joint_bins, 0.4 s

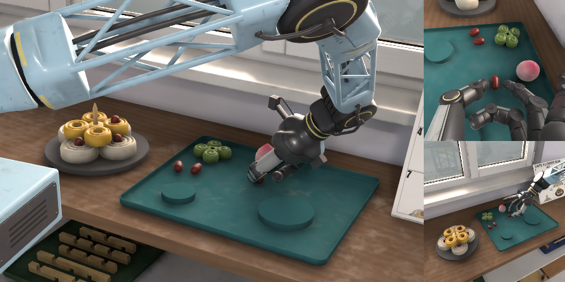R joints 64 69 45 88 -4 46 -16, 723 -255 39, 22 62 -75, 94 -33 0, 28, tips 0 -23 176, 30 125 156, 0 29 178, -30 -25 119. Torso joints 523. Camera -548 -597 716, 85 31 -42, 35 -94 2

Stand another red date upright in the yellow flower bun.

127 130 127 127 128 127 127 47 128 128 128 128 128 128 128 128 128 128 128 128 128
